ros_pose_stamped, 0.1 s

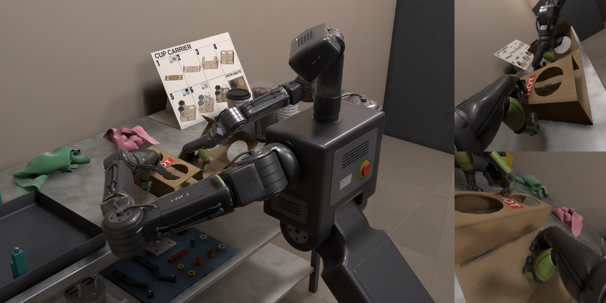R 496 6 -2, 0 24 -97, 89 45 11, 4, tips 18 32 103, 18 60 108, 7 43 74, -10 40 66, -22 39 60. L 489 163 49, 20 -38 -90, -41 80 -43, 30, tips 16 -16 107, 16 -80 108, 6 -43 74, -10 -40 66, -21 -39 60. Base. Camera -650 1088 842, 61 -66 -44, -74 -67 0
right_pose: {position: {x: 0.4960, y: 0.0064, z: -0.0024}, orientation: {x: -0.514, y: -0.849, z: -0.104, w: 0.061}}
right_gripper: {position: 0.0045}
right_thumb: {thumb_x: 0.0177, thumb_y: 0.0322, thumb_z: 0.1033}
right_index: {index_x: 0.0185, index_y: 0.0601, index_z: 0.1077}
right_middle: {middle_x: 0.0066, middle_y: 0.0434, middle_z: 0.0740}
right_ring: {ring_x: -0.0099, ring_y: 0.0404, ring_z: 0.0657}
right_little: {little_x: -0.0217, little_y: 0.0386, little_z: 0.0598}
left_pose: {position: {x: 0.4885, y: 0.1632, z: 0.0492}, orientation: {x: -0.230, y: 0.948, z: -0.214, w: 0.053}}
left_gripper: {position: 0.0302}
left_thumb: {thumb_x: 0.0158, thumb_y: -0.0163, thumb_z: 0.1070}
left_index: {index_x: 0.0157, index_y: -0.0795, index_z: 0.1076}
left_middle: {middle_x: 0.0064, middle_y: -0.0434, middle_z: 0.0742}
left_ring: {ring_x: -0.0099, ring_y: -0.0403, ring_z: 0.0661}
left_little: {little_x: -0.0212, little_y: -0.0391, little_z: 0.0597}
base: {forward: 0.0000, left: 0.0000, turn_left: 0.000}

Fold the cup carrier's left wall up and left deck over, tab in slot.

right_pose: {position: {x: 0.4939, y: 0.0051, z: -0.0114}, orientation: {x: -0.514, y: -0.849, z: -0.106, w: 0.059}}
right_gripper: {position: 0.0112}
right_thumb: {thumb_x: 0.0166, thumb_y: 0.0261, thumb_z: 0.1054}
right_index: {index_x: 0.0182, index_y: 0.0596, index_z: 0.1075}
right_middle: {middle_x: 0.0066, middle_y: 0.0434, middle_z: 0.0741}
right_ring: {ring_x: -0.0100, ring_y: 0.0405, ring_z: 0.0649}
right_little: {little_x: -0.0213, little_y: 0.0391, little_z: 0.0595}
left_pose: {position: {x: 0.4885, y: 0.1637, z: 0.0484}, orientation: {x: -0.229, y: 0.948, z: -0.213, w: 0.054}}
left_gripper: {position: 0.0296}
left_thumb: {thumb_x: 0.0155, thumb_y: -0.0164, thumb_z: 0.1066}
left_index: {index_x: 0.0158, index_y: -0.0781, index_z: 0.1075}
left_middle: {middle_x: 0.0064, middle_y: -0.0435, middle_z: 0.0746}
left_ring: {ring_x: -0.0099, ring_y: -0.0402, ring_z: 0.0665}
left_little: {little_x: -0.0213, little_y: -0.0390, little_z: 0.0590}
base: {forward: -0.0001, left: -0.0002, turn_left: 0.000}
